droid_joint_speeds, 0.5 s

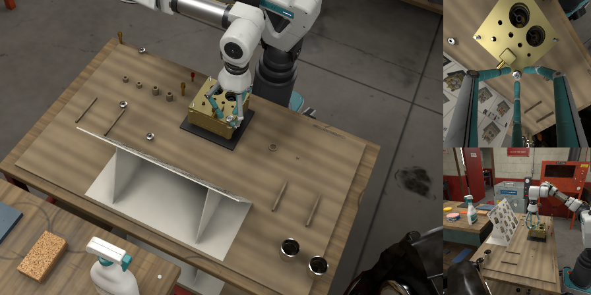R joints 130 19 -84 113 116 -94 -16, 511 58 131, 0 0 -100, -36 93 0, 33, tips 0 -23 199, 20 11 199, -20 12 199. Torso joints 153. Base. Camera 1302 418 1250, -51 -24 -83, -51 86 7

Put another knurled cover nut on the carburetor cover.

[0.01, 0.01, 0.03, -0.01, 0.02, -0.03, -0.06, 0.80, 0.000, 0.000, 0.000, 0.000, 0.000, 0.000, 0.000, 0.000, 0.000, 0.000, 0.000, 0.000, 0.000]
